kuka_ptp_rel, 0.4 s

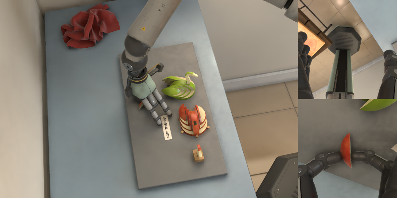R joints -15 104 -39 89 -35 17 13, 287 -666 14, 1 4 -100, 17 98 5, 12, tips 0 -18 128, 23 94 136, 0 12 130, -23 94 136. L joints 126 7 -107 95 -74 35 -93, 485 -18 333, 0 0 -100, 0 -100 0, 126, tips 0 76 145, 23 -74 147, 0 -74 147, -23 -74 147. Torso joints 782. Base. Camera 883 -119 1270, -41 -36 -84, -57 82 -8

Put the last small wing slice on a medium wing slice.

R: PTP_REL {A1 1.51, A2 2.06, A3 -2.18, A4 1.68, A5 1.07, A6 0.66, A7 1.18}
R: GRIP(0.0)
R: SET_index({index_x 0.0, index_y -0.7, index_z 0.4})
R: SET_middle({middle_x 0.0, middle_y -2.0, middle_z 0.5})
R: SET_ring({ring_x 0.0, ring_y -5.8, ring_z 3.8})
L: PTP_REL {A1 0.02, A2 0.20, A3 0.06, A4 0.26, A5 0.01, A6 -0.07, A7 0.09}
